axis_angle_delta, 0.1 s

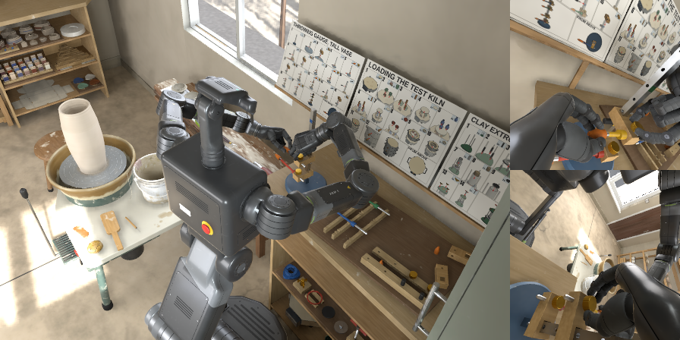R 469 51 192, 21 40 -89, -88 47 0, 19, tips 15 30 124, 24 65 125, 6 62 126, -10 40 65, -21 39 59. L 490 140 162, -23 -90 -36, -97 25 0, 8, tips 15 -35 125, 23 -59 125, 6 -57 125, -10 -43 56, -22 -41 51. Base. Camera -613 -739 1315, 54 51 -67, 69 -72 0

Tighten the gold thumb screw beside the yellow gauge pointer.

right position: 0.1 -0.1 0.0; rotation: 0.00 0.00 -1.00 15.0; gripper: 0.3; thumb: 0.1 0.7 -0.2; index: -0.1 -0.5 -0.1; middle: -0.1 -0.5 -0.2; ring: 0.0 0.0 -0.3; little: 0.1 0.0 -0.2
left position: 0.0 0.0 0.0; gripper: 0.0; thumb: 0.1 -0.9 -0.2; index: -0.1 0.4 -0.1; middle: 0.0 0.5 -0.2; ring: 0.0 0.0 0.0; little: 0.0 0.0 0.0
base: 0.0 0.0 0.0
